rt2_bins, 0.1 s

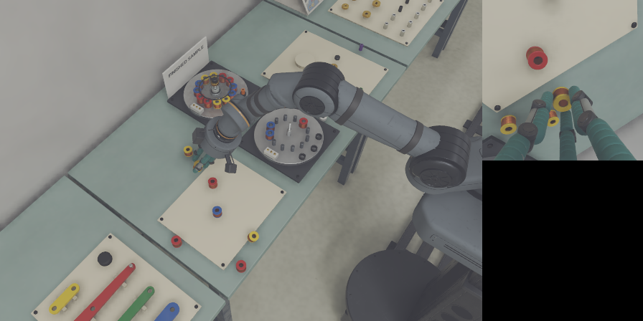R 724 281 931, 39 19 -90, -28 96 8, 27. Base. Camera 177 755 2035, 35 -42 -84, -79 -61 -2

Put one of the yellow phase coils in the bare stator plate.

0 117 113 131 128 128 128 220 128 128 128
